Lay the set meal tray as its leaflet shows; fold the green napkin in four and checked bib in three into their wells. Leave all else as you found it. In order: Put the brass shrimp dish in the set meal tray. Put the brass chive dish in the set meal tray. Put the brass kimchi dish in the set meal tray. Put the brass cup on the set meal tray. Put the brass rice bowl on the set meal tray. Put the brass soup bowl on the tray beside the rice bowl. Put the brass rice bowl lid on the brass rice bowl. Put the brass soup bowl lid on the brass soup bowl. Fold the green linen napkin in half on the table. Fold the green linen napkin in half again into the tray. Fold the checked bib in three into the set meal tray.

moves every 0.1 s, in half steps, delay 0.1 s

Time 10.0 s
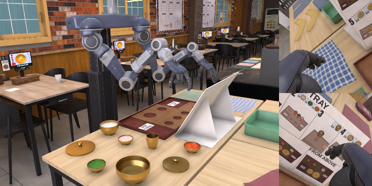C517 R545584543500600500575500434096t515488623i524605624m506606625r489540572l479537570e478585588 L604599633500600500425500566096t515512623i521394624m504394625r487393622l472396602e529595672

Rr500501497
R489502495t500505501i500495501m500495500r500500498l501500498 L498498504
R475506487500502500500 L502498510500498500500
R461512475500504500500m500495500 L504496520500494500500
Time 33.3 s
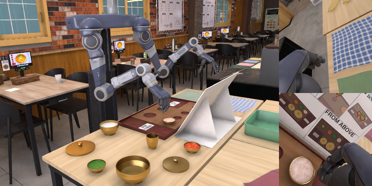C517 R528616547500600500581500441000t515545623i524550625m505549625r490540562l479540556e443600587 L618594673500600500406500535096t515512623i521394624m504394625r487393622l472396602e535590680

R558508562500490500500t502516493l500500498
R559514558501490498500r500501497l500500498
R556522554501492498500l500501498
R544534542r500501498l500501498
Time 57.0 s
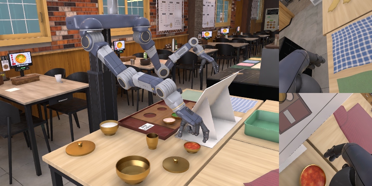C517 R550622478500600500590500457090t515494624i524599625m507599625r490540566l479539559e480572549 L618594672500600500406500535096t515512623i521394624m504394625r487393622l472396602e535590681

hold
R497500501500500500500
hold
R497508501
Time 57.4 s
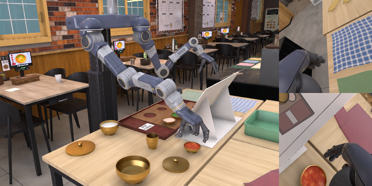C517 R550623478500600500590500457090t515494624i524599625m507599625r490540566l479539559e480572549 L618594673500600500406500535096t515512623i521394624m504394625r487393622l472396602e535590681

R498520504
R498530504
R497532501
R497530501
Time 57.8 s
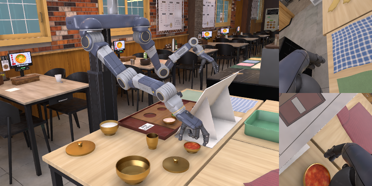C517 R550629478500600500590500457090t515494624i524599625m507599625r490540566l479539559e479573549 L618594673500600500406500535096t515512623i521394624m504394625r487393622l472396602e535590681

R497526501
R497520503
R497514501
R497508501
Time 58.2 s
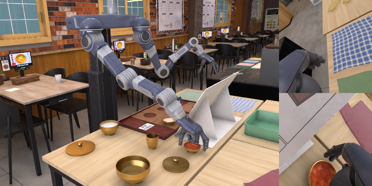C517 R550634479500600500590500457090t515494624i524599625m507599625r490540566l479539559e479573548 L618594672500600500406500535096t515512623i521394624m504394625r487393622l472396602e535590681

R497502501
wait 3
Rt500501500i500499500m500499500
Rt500506500i500495500m500495500
hold
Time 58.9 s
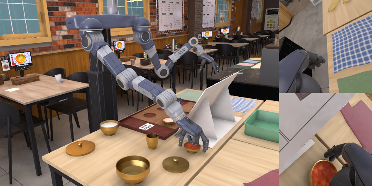C517 R550634479500600500590500457089t515495624i524599625m507598625r490540566l479539559e479573548 L618594672500600500406500535096t515512623i521394624m504394625r487393622l472396602e535590681

Rt500505500i500496500m500495500
Rt500505500i500496500m500495500
Rt500505500i500495500m500495500
Rt500505500m500495500
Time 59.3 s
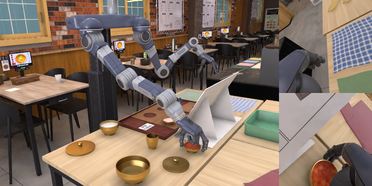C517 R550634479500600500590500457075t515502624i524592626m507592625r490540566l479539559e479573548 L618594672500600500406500535096t515512623i521394624m504394625r487393622l472396602e535590681

Rt500505500i500496500m500495500
Rt500505500i500495500m500495500
Rt499500500m500495500
Rt500499500i500495500m499500500
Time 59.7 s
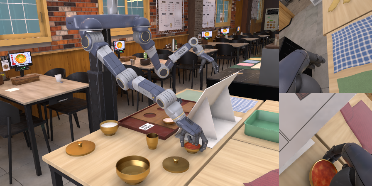C517 R550634479500600500590500457066t515506624i524587625m507587625r490540566l479539559e479573548 L618594672500600500406500535096t515512623i521394624m504394625r487393622l472396602e535590681

Ri500495500m500501500
Ri500495500m500501500
Rt500506500i500499500m500497500
Rt501516500i499496500m500493499r500500498l500500498
Rt501524498i499492499m500489498r500500497
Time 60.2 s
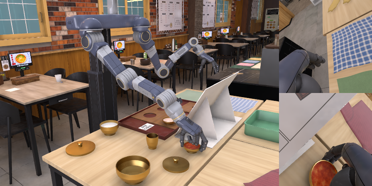C517 R550634479500600500590500457064t515506624i524584626m506586625r490540566l479539559e479573548 L618594672500600500406500535096t515512623i521394624m504394625r487393622l472396602e535590681

Rt501523498i499489499m500489498l501500497
Rt501522498i499487499m500487498r500500497
Rr500500497l501501498
Rl500500498
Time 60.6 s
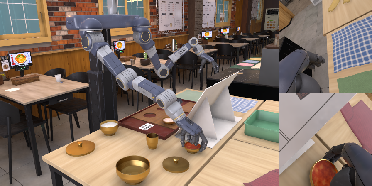C517 R550634479500600500590500457061t515508624i524583625m506585625r490540562l479540556e479573548 L618594672500600500406500535096t515512623i521394624m504394625r487393622l472396602e535590681

Rr500500497l500500498
hold
Rt500522498r500501497l500501498
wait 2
Rr500501498l500501498
hold
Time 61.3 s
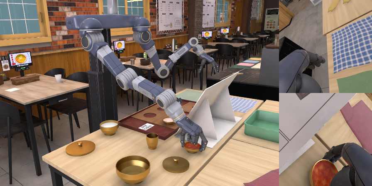C517 R550634479500600500590500457061t515508624i524583625m506585625r490542557l478541551e479573548 L618594672500600500406500535096t515512623i521394624m504394625r487393622l472396602e535590681

hold
R497480503r499501499
R497460503
R494442504
R486432507e509502515
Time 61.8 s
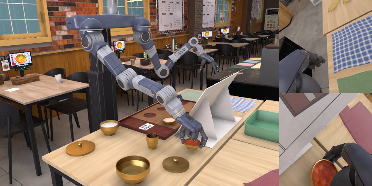C517 R550627479500600500590500456061t515508624i524583625m506585625r490542556l478541551e479574550 L618594672500600500406500535096t515512623i521394624m504394625r487393622l472396602e535590681

R468432516e504514526
R450442528
R438464544
R435484556
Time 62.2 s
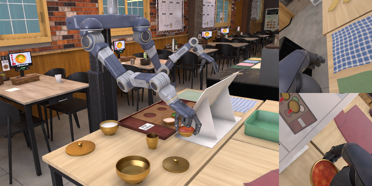C517 R541615485500600499590499456061t515508624i524583625m506585625r490542556l478541551e477581558 L618594672500600500406500535096t515512623i521394624m504394625r487393622l472396602e535590681

R432494561
R431496563
R431498563
R432500561
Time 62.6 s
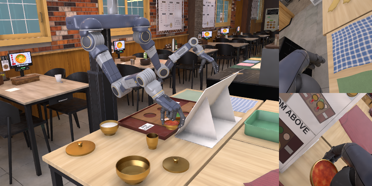C517 R526614498500600499590499456061t515508624i524583625m506585625r490542556l478541551e467591569 L618594673500600500406500535096t515512623i521394624m504394625r487393622l472396602e535590681

R435500560
R440500563
R465500572
R491500582
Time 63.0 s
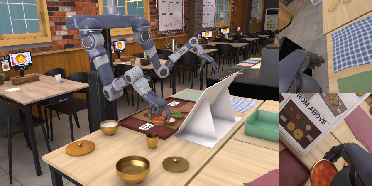C517 R515614513500600499590499456061t515508624i524583625m506585625r490542556l478541551e453598578 L618594672500600500406500535096t515512623i521394624m504394625r487393622l472396602e535590681

R512502585
R523502585
R525502584
R527504581
